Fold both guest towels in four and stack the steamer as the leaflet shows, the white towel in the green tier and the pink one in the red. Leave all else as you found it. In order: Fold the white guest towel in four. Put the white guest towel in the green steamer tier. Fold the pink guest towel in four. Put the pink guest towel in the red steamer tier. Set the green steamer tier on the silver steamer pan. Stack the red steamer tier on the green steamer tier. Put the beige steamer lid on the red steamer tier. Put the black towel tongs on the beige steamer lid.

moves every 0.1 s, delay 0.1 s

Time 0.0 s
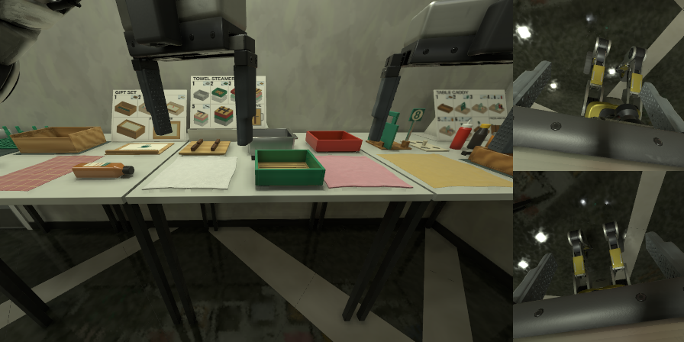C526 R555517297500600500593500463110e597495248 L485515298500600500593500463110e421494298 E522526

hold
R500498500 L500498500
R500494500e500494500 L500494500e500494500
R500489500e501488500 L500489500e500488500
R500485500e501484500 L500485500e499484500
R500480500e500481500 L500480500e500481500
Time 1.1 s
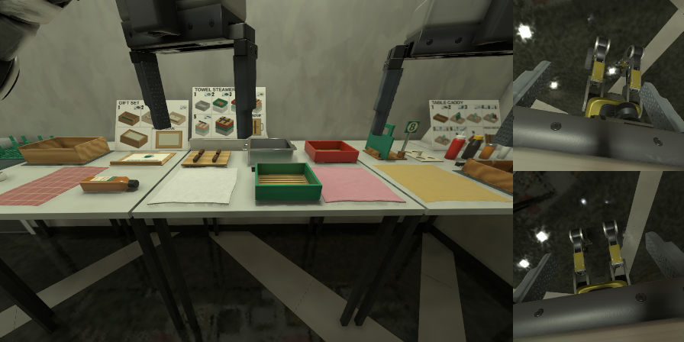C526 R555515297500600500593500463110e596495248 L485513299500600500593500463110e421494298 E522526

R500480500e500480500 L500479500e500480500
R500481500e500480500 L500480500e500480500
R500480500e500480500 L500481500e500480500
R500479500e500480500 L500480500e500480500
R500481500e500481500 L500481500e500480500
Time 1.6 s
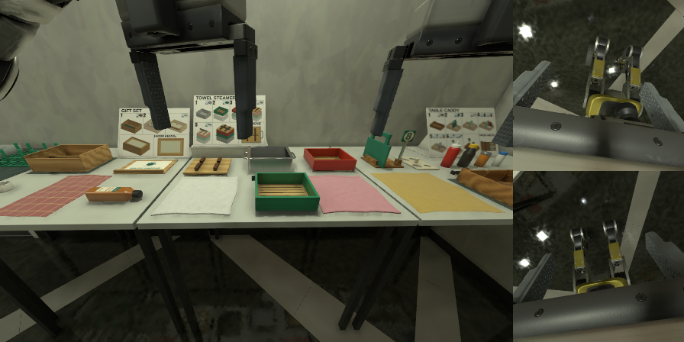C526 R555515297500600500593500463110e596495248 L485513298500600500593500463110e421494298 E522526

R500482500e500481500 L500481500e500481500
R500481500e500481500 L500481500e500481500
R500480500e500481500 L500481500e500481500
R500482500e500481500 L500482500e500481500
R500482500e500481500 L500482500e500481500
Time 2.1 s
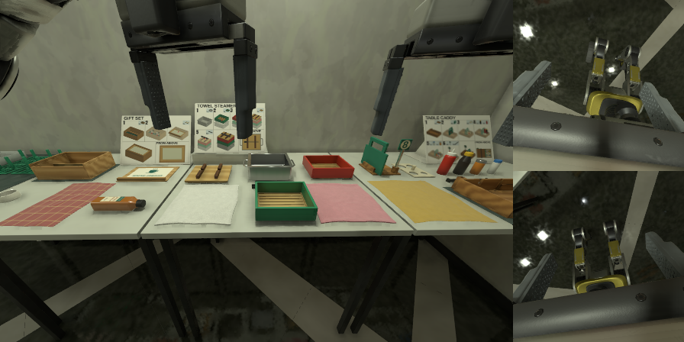C526 R555515297500600500593500463110e596495248 L485513298500600500593500463110e421494298 E522526

R500481500e500481500 L500481500e500481500
R500481500e500481500 L500481500e500481501
R500483500e501482500 L500483500e499481501
R500487500e503483500 L500487500e498483501
R500492500e502489500 L500492500e498489501
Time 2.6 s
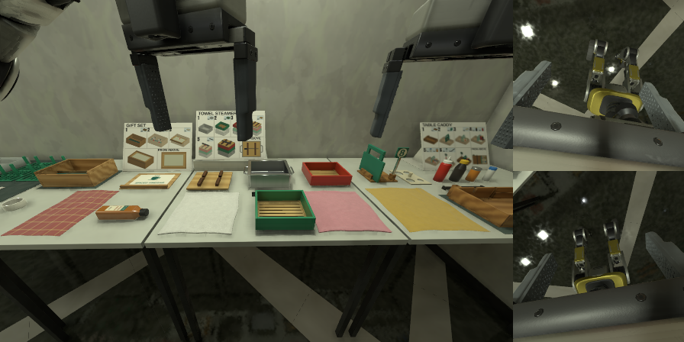C526 R555516297500600500593500463110e596495248 L485514298500600500593500463110e421495298 E522526

Le499496500
L500499501
hold
hold
hold
R500499500 E497503
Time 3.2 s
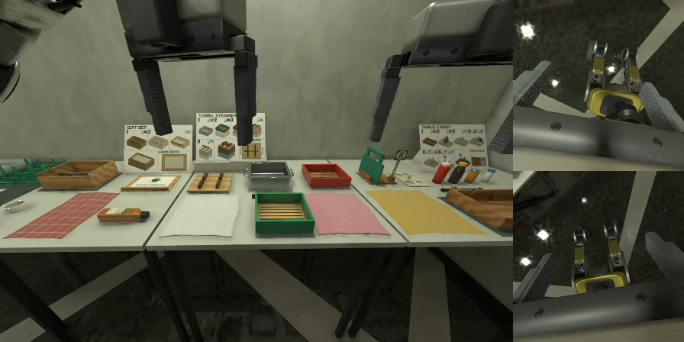C526 R555517297500600500593500463110e597495248 L485515299500600500593500463110e421494298 E522526

E480521
E452549
E428573
E422580
E438564
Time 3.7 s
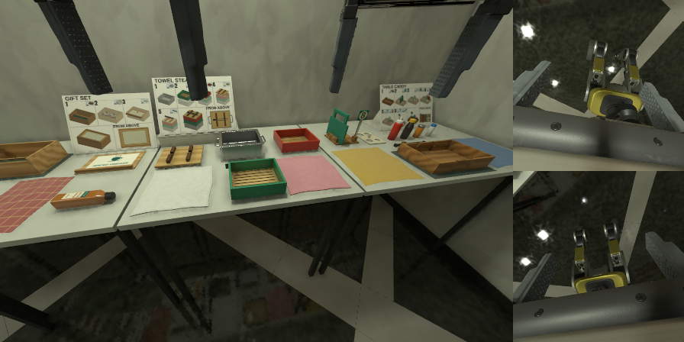C539 R539511308500600500599500483110e590489269 L469509295500600500599500484110e407488281 E510539

hold
hold
hold
hold
hold
hold
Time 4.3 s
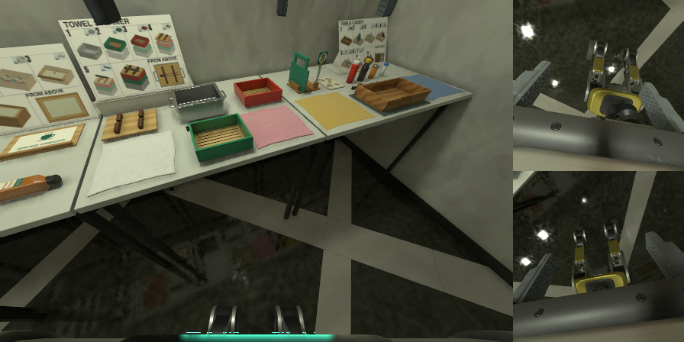C549 R524507315500600500600500500110e581485286 L458505290500600500600500501110e399484266 E500549

hold
B503500501
B511500504
B523500509
B535500513
B545501516
B553501519
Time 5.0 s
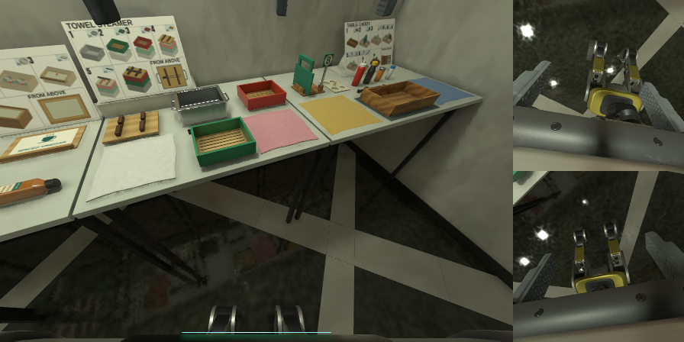C549 R524507315500600500600500500110e581485286 L458505290500600500600500501110e399484266 E500549

B559501522
B562501524
R499500501 B563502524
R499500500 B562502523
L499500499 B558501521
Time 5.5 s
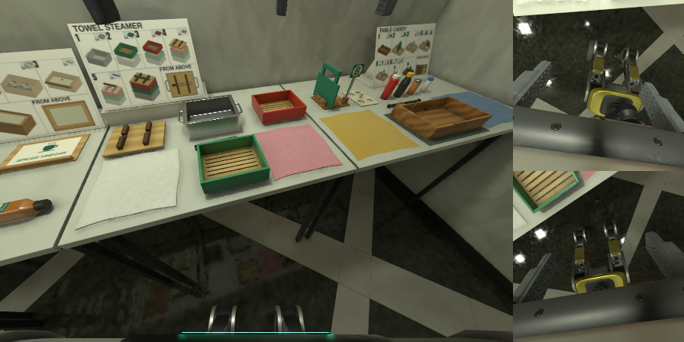C549 R524507315500600500600500500110e580485286 L458505290500600500600500501110e399484266 E500549

B552501519
B544501517
B534500513
B523500509
L501499498 B512500505
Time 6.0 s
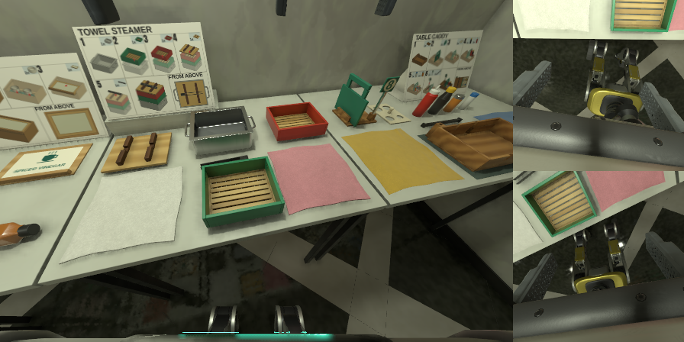C549 R524507315500600500600500500110e581485285 L458505290500600500600500501110e399484265 E500549

B503500505
B499500514
B499500528
B500500541
B501500552
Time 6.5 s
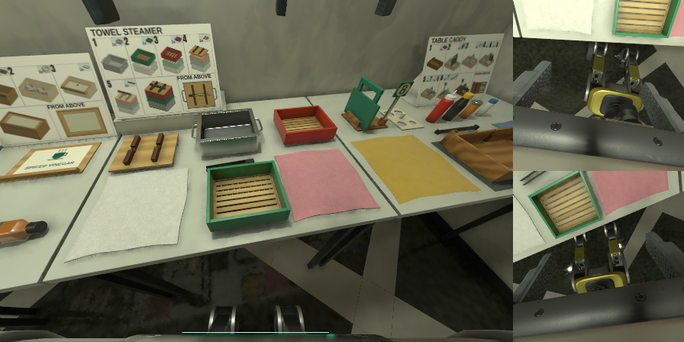C549 R524507315500600500600500500110e580485286 L458505290500600500600500501110e399484266 E500549

R499500500 L499500500 B501500561
B500500568
R499500500 L499500499 B500500571
B500500572
B500500570
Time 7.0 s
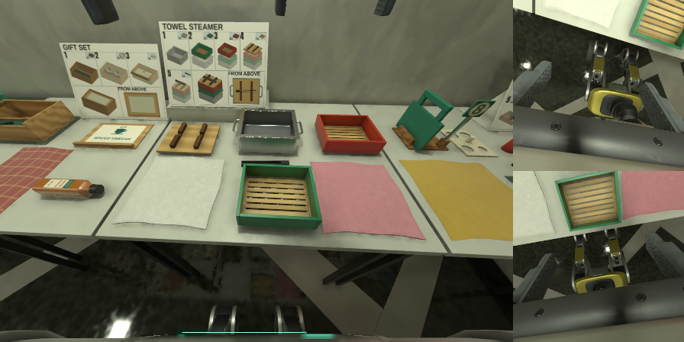C549 R524507315500600500600500500110e580485286 L457505290500600500600500501110e399484266 E500549

B500500565
B500500557
B500500547
B500500535
R501500500 L501500501 B500500522
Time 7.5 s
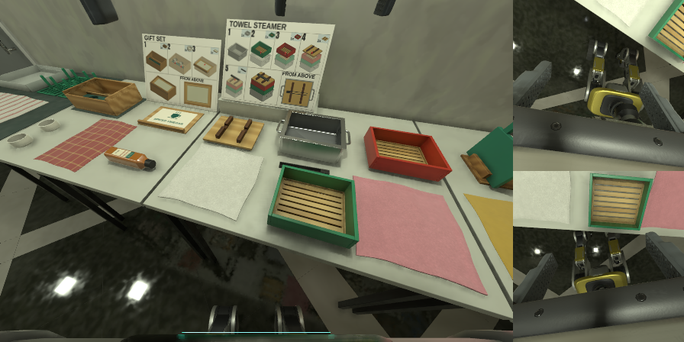C549 R524507315500600500600500500110e581485286 L457505290500600500600500501110e399484266 E500549

hold
R502500500
L501500500
hold
hold
